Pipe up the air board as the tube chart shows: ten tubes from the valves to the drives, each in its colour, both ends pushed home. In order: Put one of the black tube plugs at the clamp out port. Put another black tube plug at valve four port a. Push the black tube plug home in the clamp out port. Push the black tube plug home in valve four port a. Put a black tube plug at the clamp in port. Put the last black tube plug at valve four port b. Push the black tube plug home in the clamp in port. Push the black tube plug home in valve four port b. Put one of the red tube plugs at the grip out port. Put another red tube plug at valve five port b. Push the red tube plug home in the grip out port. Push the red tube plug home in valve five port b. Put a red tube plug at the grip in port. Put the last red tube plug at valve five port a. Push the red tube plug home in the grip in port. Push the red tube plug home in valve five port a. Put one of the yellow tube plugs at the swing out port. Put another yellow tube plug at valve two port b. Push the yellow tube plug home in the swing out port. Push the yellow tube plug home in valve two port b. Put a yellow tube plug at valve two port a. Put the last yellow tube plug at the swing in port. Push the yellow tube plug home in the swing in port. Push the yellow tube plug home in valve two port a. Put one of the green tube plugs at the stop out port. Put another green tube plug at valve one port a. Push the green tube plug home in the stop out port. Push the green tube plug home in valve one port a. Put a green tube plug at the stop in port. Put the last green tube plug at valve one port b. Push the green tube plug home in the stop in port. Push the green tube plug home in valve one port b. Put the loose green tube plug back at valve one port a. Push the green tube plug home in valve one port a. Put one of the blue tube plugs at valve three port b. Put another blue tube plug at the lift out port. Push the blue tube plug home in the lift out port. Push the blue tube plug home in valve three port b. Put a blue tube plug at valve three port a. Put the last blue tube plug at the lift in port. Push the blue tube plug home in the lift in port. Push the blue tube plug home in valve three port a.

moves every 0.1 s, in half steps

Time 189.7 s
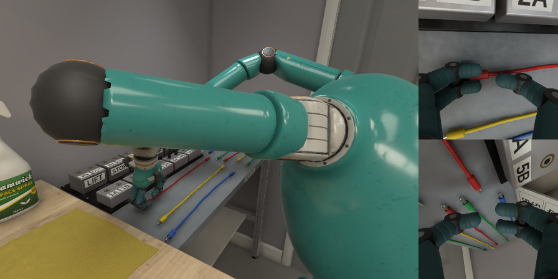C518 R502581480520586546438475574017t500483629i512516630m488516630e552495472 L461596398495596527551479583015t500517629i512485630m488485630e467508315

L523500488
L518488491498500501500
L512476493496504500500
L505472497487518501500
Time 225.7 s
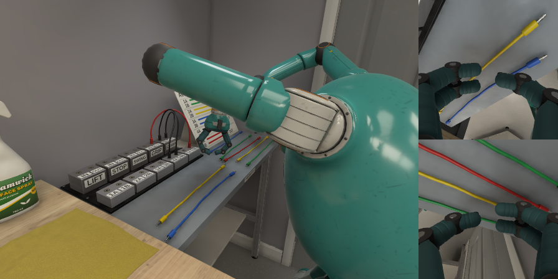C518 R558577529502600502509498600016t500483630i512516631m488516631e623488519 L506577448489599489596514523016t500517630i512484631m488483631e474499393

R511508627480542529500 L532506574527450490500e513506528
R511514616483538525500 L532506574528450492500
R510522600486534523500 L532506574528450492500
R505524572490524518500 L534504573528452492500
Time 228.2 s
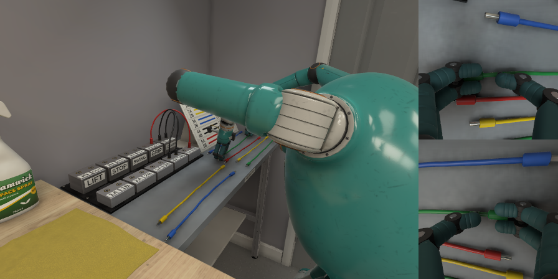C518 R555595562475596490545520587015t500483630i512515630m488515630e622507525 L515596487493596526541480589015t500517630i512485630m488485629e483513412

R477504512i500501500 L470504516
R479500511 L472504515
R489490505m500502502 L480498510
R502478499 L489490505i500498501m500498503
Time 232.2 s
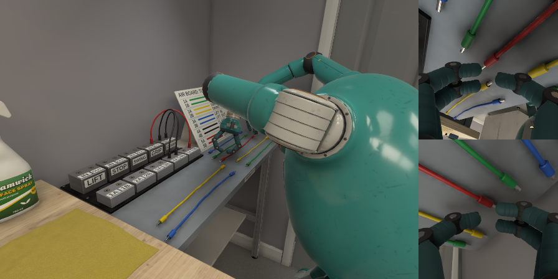C518 R562588559518595526474479594016t500483630i512516631m488516631e613496521 L518589479478590462597524500015t500517630i512484631m488484631e507516431

R498498501522450467500 L499500498479528504500
R500498500519458474500 L498500501488516503500
R500498500514470482500
R498500501508484490500 L500502500
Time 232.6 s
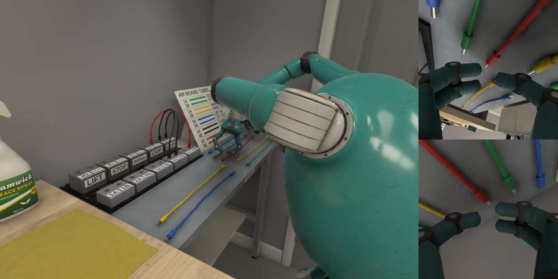C518 R562587559524587544445475580016t500483630i512516631m488516631e609496520 L517588479473586457596525488015t500517630i512484631m488484631e514518434

hold
hold
R502500499
R502502499
R502510496498496501500e508510505 L499510498501502497500
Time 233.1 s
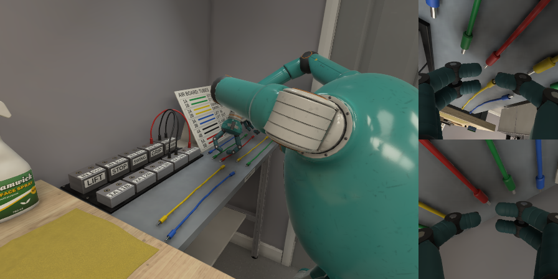C518 R562587559524586544445475579016t500483630i512516631m488516631e608496520 L517589478472586458596525488015t500517630i512484631m488484631e513518434

R502522496498490501500e514516508 L500520496500506496500
R502532496500488500500e511526510 L500530496500508496500
R501536494499490498500 L500534496500506496500
R501526497500494500500 L499524498
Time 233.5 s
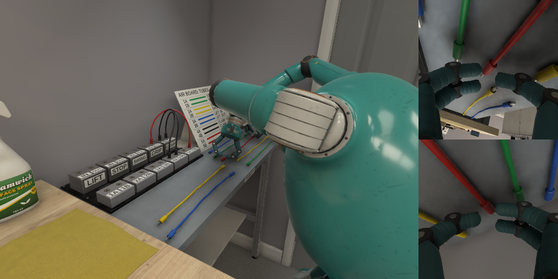C518 R563593558521586545439476575016t500483630i512516631m488516631e610500522 L517594478473587459596522484015t500517630i512484631m488484631e512521434

R500516500 L500514500
R502506499
L500502500
R500500500
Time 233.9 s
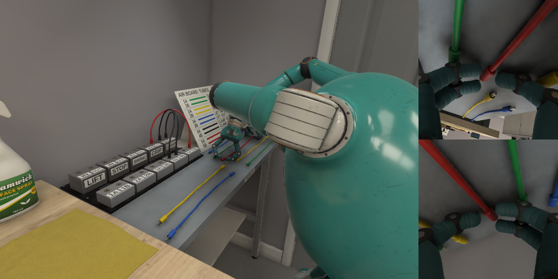C518 R563595558521586546438475575016t500483630i512516631m488516631e610501522 L517596478474587459596521484015t500517630i512484631m488484631e512522434

hold
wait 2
R501500502 L502500499
R501504502 L502502499
R500506500 L502506499
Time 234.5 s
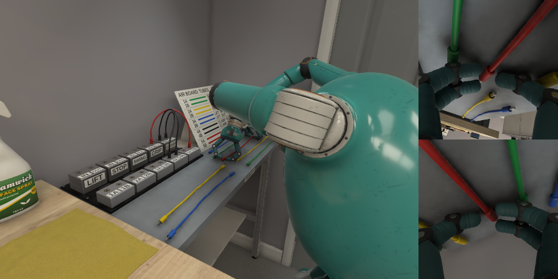C518 R563595559521586546438475575016t500483630i512516631m488516631e610501522 L517596477474587459596521484015t500517629i512484631m488484631e512522434

hold
R500504500 Lt500501500
Rt500504500i500495499m500496500 Lt500497501i500504500m500504500
Rt500505500m500495500 Lt500496501i500505500m500505500
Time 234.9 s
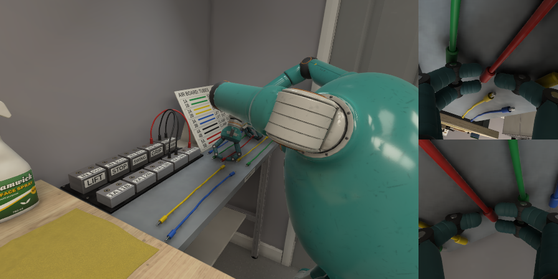C518 R563596558521586546438475575013t500485629i512514631m488514631e610501522 L518597477474587459596521484012t500515629i512486631m488485631e512522434

Ri500495500m500495500 Li500505500m500499500
Rt500504500i500495500m500501500 Lt500502500i500505500m500498500
Rt500501500i500495500m500501500 L500504500i500505500
Rt500498500i500498500 Lt500501500i500500501m500501500
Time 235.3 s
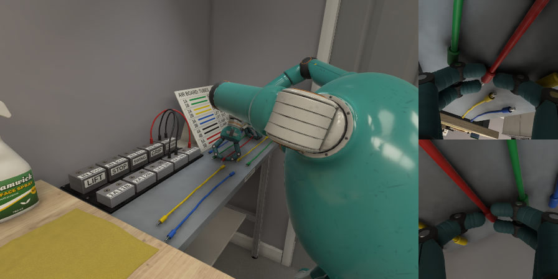C518 R563596559521586546438475575007t500488630i512511631m488514630e610501522 L517596477473587459596522484010t500515629i512490630m488484631e512522434

Rt500502498i500497498m500496499 Lt500493497i500504498m500506497
Rt500503498 Lt500487493i500508495m500511495
Rt500504498i500497498 Lt500484490i500512493m500513493
hold
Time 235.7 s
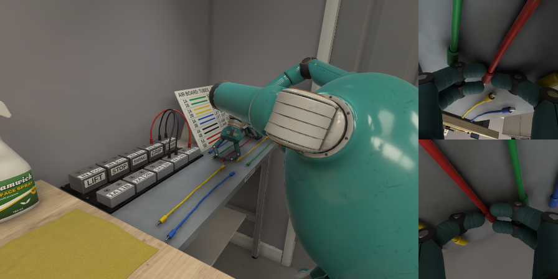C518 R563596559521586546438475575007t500487629i512510631m488512630e610501522 L517597477474587459596522484006t500512629i512490630m488488629e512522434

Ri500496498 Lt500485490i500513493
Rt500505497m500497499 Lt500485489i500515492m500506499
Ri500495497m500496499 Lt500486490i500517491m500500504
Rt500506497 Lt500487491m500503500
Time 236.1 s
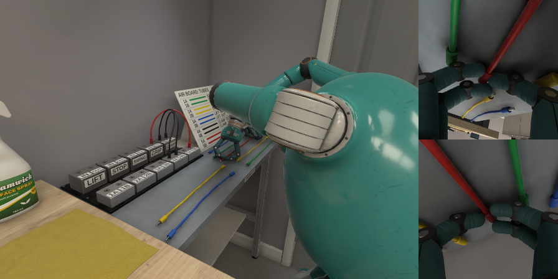C518 R563596559521586546438475575006t500488629i512510631m488511629e610501522 L518597477474587459596522484000t500509628i512488630m488498625e512522434

Rt500506496i500494497
Rt500507496i500493497m500496500
Rt500508496i500492496m500497500
R500496500 L500498500
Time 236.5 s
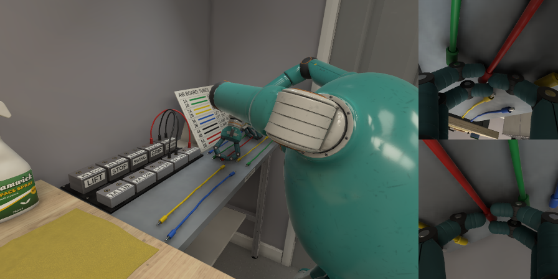C518 R563596558521586546438475575003t500489629i512511631m488507628e610501522 L518597477474587459596522484000t500509629i512489630m488499625e512522434

R499490498t500509495i500490495 L500492500
R497478495t500509494i500488493m500499500 L498480497t500489491i500515492m500501500
R497470488500502500500t500510494i500487493m500498500 L496470490500502500500t500492494i500513494m500498502
R495468470498504501500i500486492 L491466478502504499500t500495496i500510495m500496502
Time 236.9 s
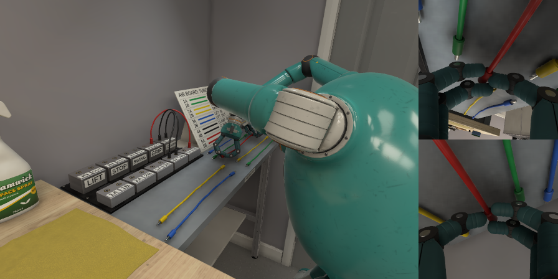C518 R563591556521587546439475575002t500490629i512511632m488506628e611499522 L517592476473587459596522483000t500509629i512489630m488499625e511519433

R495468451498506501500t500511493 L485466460502504499500t500493495i500512494m500497502
R491472433497508502500i500484491m500498500 L474470439503506498500t500491494i500513493m500499501
R490478416497508502500t500511493i500486493m500495498 L467472424503508498500
R489480408497510502500 L463474415503508498500t500491493i500514492
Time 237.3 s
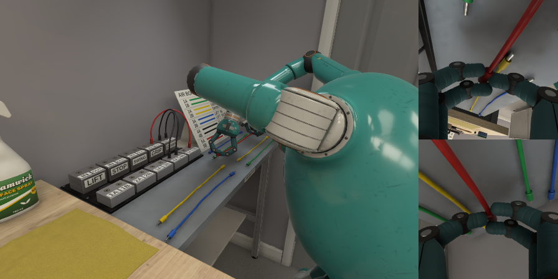C518 R561585540522588543443476579000t500491629i512511632m488503627e611495520 L511585462472589464595521478000t500509629i512489631m488498625e496510423

R490480405497512502500t500512492i500485492m500495497 L463476410503508498500i500513493
R492482404495512503500t500513491i500484492e473478486 L462478408502508496500i500514492e432460422
R493484405495512503500i500484491m500496498 L462478408502508496500t500489492i500515492m500501500
R493484405496512500500t500514490i500483491 L460478409503508498500t500488491i500516491m500502499
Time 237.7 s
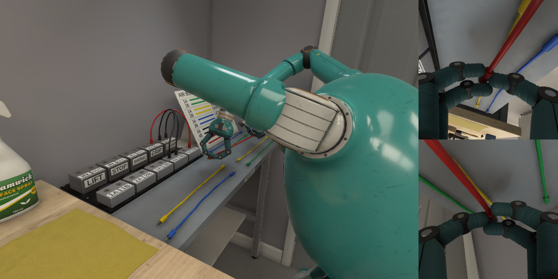C518 R558581519523590538450477584000t500491629i512511632m488501627e606490518 L504580443472591469594520473000t500509629i512489630m488498625e482501407

R491482407496512500500 L460478409502508499500t500487490i500517490m500502499
R492484408495512503500t500515489i500482490m500496497 L462482417502506499500t500485490i500519490m500504499
R493486410495512503500e465486482 L468484430502506499500
R495486420496510500500e463484478 L477488448
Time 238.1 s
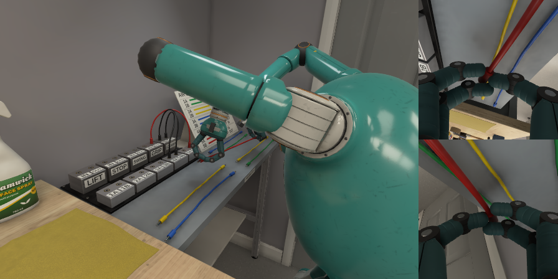C518 R556577499524591534457478588000t500491629i512511632m488500627e597487514 L497576427471592473593520469000t500509629i512489631m488499626e473496389

R495488432496508500500t500516488i500481489m500495496e465486477 L484494467499502498500
R495494451496506500500 L492500484499502498500t500487491i500517490m500502499
R496494467497504502500t500515489i500482490m500495497 Lt500490493i500515491m500499500
R498496482t500512492i500484492m500498499 Lt500494496i500512494m500497502
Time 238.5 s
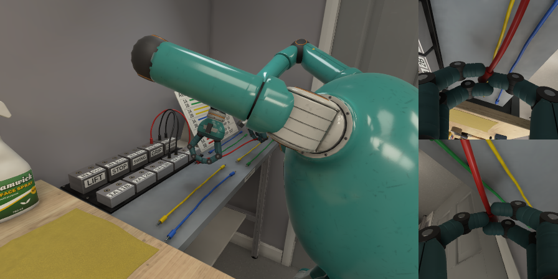C518 R556575489524592531461480590000t500492629i512511632m488500627e592485510 L495576424471592473593520468000t500509629i512489631m488499626e471496383

Lm500497502
Lt500492495i500514493m500499501
R498500501m500497498 Lt500490493i500515491
Lm500501499
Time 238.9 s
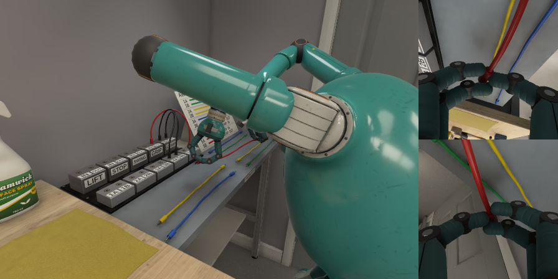C518 R555575489525592531461480590000t500492630i512511633m488500627e592485510 L495576424471592473593520468000t500509630i512489632m488498626e471496383

Li500516490
Lm500501500
hold
hold
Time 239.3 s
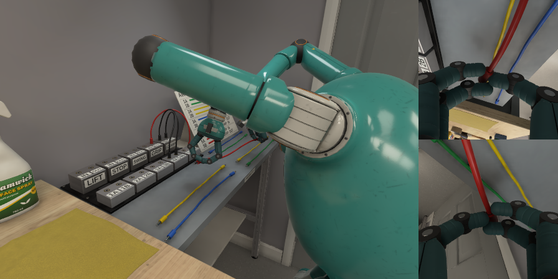C518 R555575489525592531461480590000t500492630i512511633m488500627e592485510 L496576424471592473593520468000t500509630i512489632m488499626e471496383

hold
hold
hold
hold
hold
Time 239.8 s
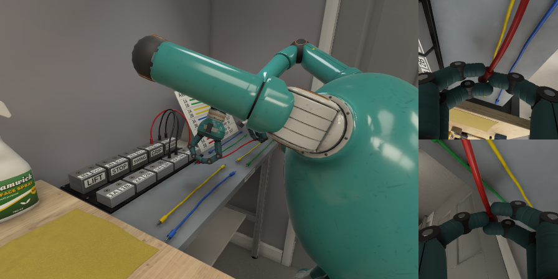C518 R555575489525592531461480590000t500492630i512511633m488500627e592485510 L496576424471592473593520468000t500509630i512489631m488499626e471496383

hold
hold
hold
hold
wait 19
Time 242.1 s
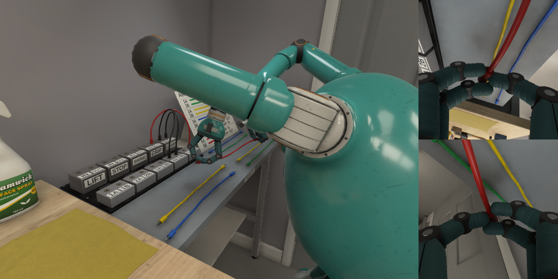C518 R555575489525592531461480590000t500492630i512511633m488500627e592485510 L496576424471592473593520468000t500509630i512489631m488499626e471496383

hold
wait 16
R500500500500502500500 L498498501
R494498499499504503500 L493488504506498499500
R486498497500508507500 L486474511514494496500
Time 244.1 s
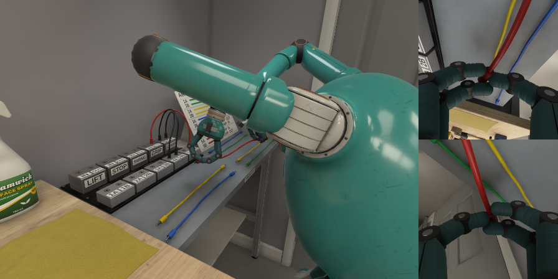C518 R555575489524592531462480590000t500492630i512511633m488500627e592485510 L495575425472592474593520468000t500509630i512489631m488499626e471495382

R475496497501514513500 L474454519522492491500
R465494496502520518500 L465436527532488487500
R455492493500526523500 L455418533542484483500e495474409
R448492492501530528500 L448406537548482482500
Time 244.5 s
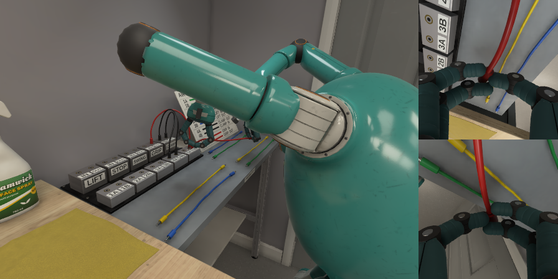C518 R548574488517594528478476595000t500492630i512511633m488500627e591485510 L488562431481598494597517481000t500509630i512489631m488499626e470491367

R445492492502530529500 L446402541549480481500
R445490492502530529500 L444404542549480481500
R445490492500532531500e489492490 L442410543551480480500t500489491i500517489m500501499
R445492492501532532500e485490488 L439420545552480482500t500489492i500516490
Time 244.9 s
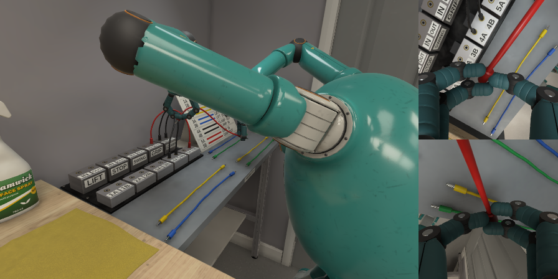C518 R535572486503596527507473596000t500492630i512511633m488501627e589484508 L476541441494595529600506501000t500509630i512489631m488499626e470490350

R445492492500532531500 L431438552550480483500t500488491i500517489
R445492492500532531500 L425454561550480483500t500487490i500518488m500502499
R445494492502532529500 L418476568551480480500t500485488i500520486m500504497e493526488
R445492492502532529500 L411490572551480480500i500519487m500503498e490528499
